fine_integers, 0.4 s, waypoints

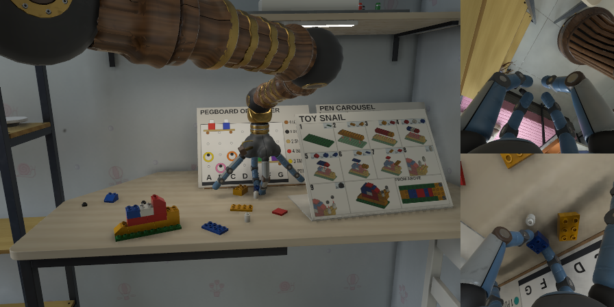R 804 -405 20, 0 0 -100, 93 37 0, 28, tips 0 -22 180, 146 0 158, 0 25 180, -144 0 160. L 387 428 295, 0 0 -100, 0 -100 0, 30, tips 0 25 178, 25 0 178, 0 -25 178, -25 0 178. Camera -227 -487 374, 96 17 -23, 17 -99 -2
80408,-40450,2009,17638,25996,-52,2805,0,-2238,17968,14563,-6,15779,22,2527,17953,-14385,33,15959,38658,42754,29491,-31385,69,-22,2960,0,2451,17847,2472,2,17833,0,-2469,17833,-2473,3,17838

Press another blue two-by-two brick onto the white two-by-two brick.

80357,-40534,2828,17642,25992,-52,1043,0,-317,16707,13763,-6,16379,29,-290,16116,-13785,33,16457,38645,42762,29487,-31391,72,-25,2989,0,2455,17846,2507,-5,17849,0,-2506,17849,-2508,-4,17854
